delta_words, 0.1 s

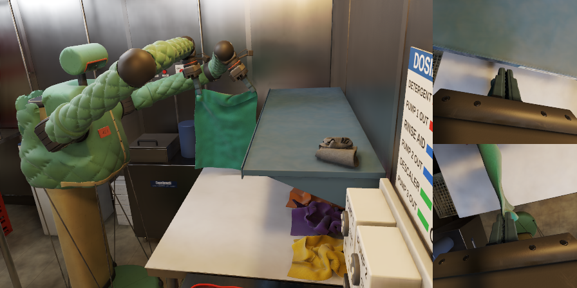R -100 319 1583, 22 97 -5, -22 0 -98, 3. L 136 318 1533, 56 82 -12, -21 0 -98, 3. Base. Camera 1646, -3 34 94, 100 8 0

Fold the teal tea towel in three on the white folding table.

R right 0 open 2 L right 0 open 3 B500500500
